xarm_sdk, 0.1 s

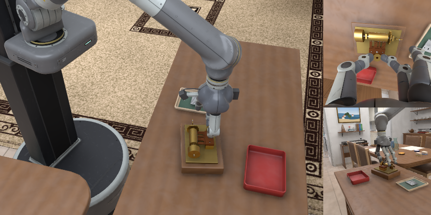R 722 13 118, 0 0 -100, -53 85 0, 17, tips 0 -21 176, 30 95 176, 0 19 178, -30 95 176. Camera 977 -684 898, -38 61 -69, 85 53 0
arm.set_servo_cartesian([722.2, 13.1, 117.9, 179.9, 0.0, -148.1])
arm.set_gripper_position(98)
arm.move_thumb(0.0, -21.4, 175.9)
arm.move_index(30.3, 94.8, 176.4)
arm.move_middle(0.0, 19.4, 178.4)
arm.move_ring(-30.3, 94.5, 176.2)

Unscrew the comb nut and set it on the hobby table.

arm.set_servo_cartesian([723.3, 13.6, 124.1, 179.9, 0.0, -148.1])
arm.set_gripper_position(17)
arm.move_thumb(0.0, -10.3, 172.0)
arm.move_index(30.3, 94.7, 176.4)
arm.move_middle(0.0, -1.0, 170.5)
arm.move_ring(-30.3, 94.4, 176.2)
